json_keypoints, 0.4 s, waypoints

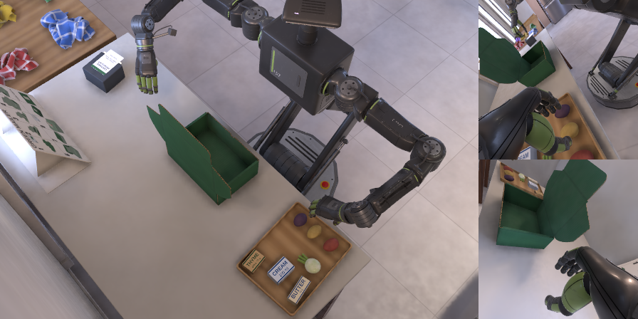R 413 -368 952, 5 6 -100, 62 78 8, 51, tips 15 14 124, 21 80 125, 4 80 125, -13 81 122, -28 82 110. L 331 420 905, 0 0 -100, -5 100 0, 53, tips 15 -13 125, 21 -81 126, 4 -81 125, -13 -81 121, -28 -84 109. Base. Camera 1051 712 2506, -36 -35 -87, -72 70 1
{"right": {"points": [406.9, -375.5, 1072.1, 391.3, -395.9, 949.6, 435.6, -340.5, 955.4], "thumb": [14.7, 13.6, 124.3], "index": [21.1, 79.8, 124.9], "middle": [3.9, 79.8, 125.0], "ring": [-12.9, 80.9, 121.7], "little": [-27.6, 82.2, 109.5]}, "left": {"points": [330.7, 419.3, 1025.1, 329.2, 456.1, 905.2, 333.0, 383.4, 904.9], "thumb": [15.0, -13.1, 124.7], "index": [21.5, -80.6, 125.6], "middle": [4.3, -81.2, 125.5], "ring": [-12.8, -81.1, 121.4], "little": [-27.8, -83.9, 109.3]}, "base": [0.0, 0.0, 0.000]}

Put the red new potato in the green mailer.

{"right": {"points": [407.2, -375.1, 1072.2, 391.6, -395.5, 949.6, 436.1, -339.8, 955.5], "thumb": [14.8, 13.7, 124.3], "index": [21.1, 79.4, 124.9], "middle": [3.9, 79.2, 125.0], "ring": [-12.8, 81.1, 121.7], "little": [-27.6, 82.1, 109.5]}, "left": {"points": [331.1, 419.9, 1024.7, 329.5, 456.5, 904.8, 333.3, 383.9, 904.6], "thumb": [15.1, -13.5, 124.7], "index": [21.4, -80.7, 125.5], "middle": [4.4, -81.3, 125.5], "ring": [-12.8, -81.2, 121.5], "little": [-27.7, -83.8, 109.3]}, "base": [30.8, 57.1, -0.001]}
